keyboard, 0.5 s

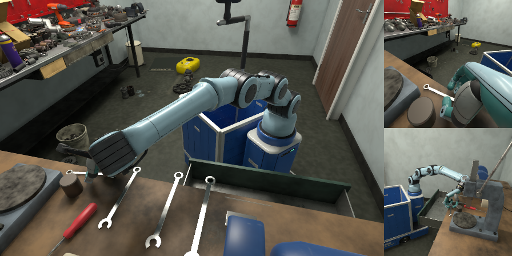R -322 501 441, -54 84 -4, -7 0 100, 9, tips 20 37 128, 21 75 130, 7 52 88, -12 48 78, -26 47 71. Camera 938, -2 61 79, 100 3 0

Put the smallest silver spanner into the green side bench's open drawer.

> a3 f9 s3 l1
